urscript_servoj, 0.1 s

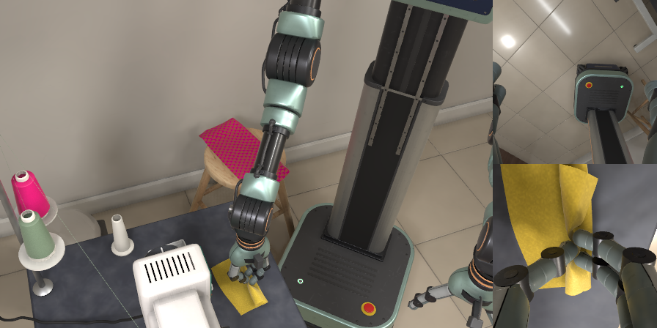R joints 32 -6 26 -5 -58 -137, 513 -173 787, -1 0 -100, -80 60 1, 0, tips 0 -6 146, 12 6 147, -12 6 147. L joints 24 0 77 0 -101 90, 545 238 986, 0 0 -100, 0 -100 0, 126, tips 0 75 145, 12 -74 147, -12 -74 147. Torso joints 922. Camera 1142 54 1891, -63 -25 -74, -41 91 4
servoj([0.5533, -0.1026, 0.4527, -0.0958, -1.0201, -2.3932]) # right
rq_move(255) # right
set_thumb([0.000, -0.006, 0.146]) # right
set_index([0.012, 0.006, 0.147]) # right
set_middle([-0.012, 0.006, 0.147]) # right
servoj([0.4148, -0.0007, 1.3524, -0.0017, -1.7661, 1.5708]) # left
rq_move(0) # left
set_thumb([0.000, 0.075, 0.145]) # left
set_index([0.012, -0.074, 0.147]) # left
set_middle([-0.012, -0.074, 0.147]) # left
set_torso([0.922])

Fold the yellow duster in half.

servoj([0.5545, -0.1026, 0.4497, -0.0958, -1.0189, -2.3929]) # right
rq_move(214) # right
set_thumb([0.000, -0.021, 0.146]) # right
set_index([0.012, 0.019, 0.147]) # right
set_middle([-0.012, 0.020, 0.147]) # right
